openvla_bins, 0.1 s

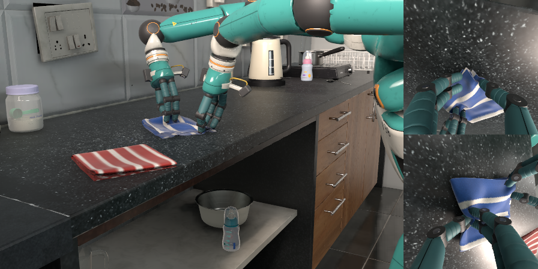R -85 -47 1154, 21 97 -13, 44 -21 -87, 0, tips 0 -7 146, 12 6 147, -12 4 147. L 11 -26 1077, -22 86 45, -43 33 -84, 29, tips 0 24 146, 12 -23 147, -12 -23 147. Camera 1078, -1 -97 -22

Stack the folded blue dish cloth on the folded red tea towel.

128 128 128 128 128 128 0 128 128 128 128 128 128 128 128 128 128 124 127 128 129 128 96 128 133 128 128 123 128 128 123 128
